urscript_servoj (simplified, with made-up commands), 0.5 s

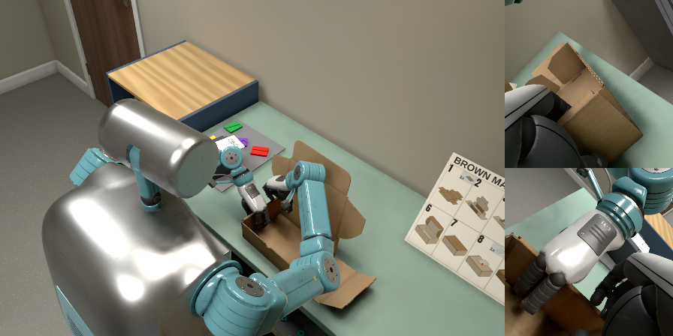R joints 59 0 -51 70 60 -75 -39, 498 84 89, 5 0 -100, 5 100 0, 19, tips 17 23 107, 17 71 108, 6 43 75. L joints 43 36 -49 92 86 -69 -58, 437 115 25, -1 -11 -99, 3 99 -11, 3, tips 15 -37 123, 21 -55 125, 4 -55 124. Torso joints 346. Base. Camera -238 -596 1146, 50 54 -67, 73 -68 0
right: servoj([1.0234, -0.0076, -0.8842, 1.2228, 1.0519, -1.3096, -0.6730])
right: rq_move(204)
right: set_thumb([0.017, 0.023, 0.107])
right: set_index([0.017, 0.071, 0.108])
right: set_middle([0.006, 0.043, 0.075])
left: servoj([0.7562, 0.6276, -0.8552, 1.6115, 1.5024, -1.2026, -1.0116])
left: rq_move(247)
left: set_thumb([0.015, -0.037, 0.123])
left: set_index([0.021, -0.055, 0.125])
left: set_middle([0.004, -0.055, 0.124])
set_torso([0.346])
set_base([0.000, 0.000, 0.0000])

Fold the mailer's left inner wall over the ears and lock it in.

right: servoj([0.9951, -0.0153, -0.8944, 1.1786, 1.0392, -1.2632, -0.7092])
right: set_thumb([0.016, 0.022, 0.107])
left: servoj([0.7569, 0.6264, -0.8551, 1.6088, 1.5032, -1.2028, -1.0136])
left: rq_move(255)
left: set_thumb([0.019, -0.065, 0.110])
left: set_index([0.019, -0.034, 0.115])
left: set_middle([0.005, -0.042, 0.116])
set_base([0.000, 0.000, 0.0001])
